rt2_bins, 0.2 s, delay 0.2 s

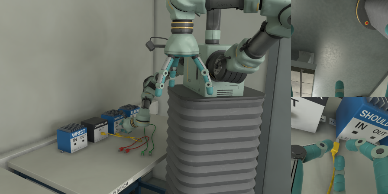R 381 -476 68, 46 -78 -44, -87 -50 -2, 23, tips 0 -20 147, 17 10 147, -17 10 147. L 299 413 484, 0 0 -100, 0 -100 0, 142, tips 0 82 147, 71 -41 147, -71 -41 147. Base. Camera 537 1131 627, -19 -96 -22, -98 19 1

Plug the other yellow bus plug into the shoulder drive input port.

0 129 128 125 126 157 126 213 128 128 128 128 128 128 128 128 128 128 128 128 128 128 128 0 128 128 128 128 128 128 128 128 128 128 128 128
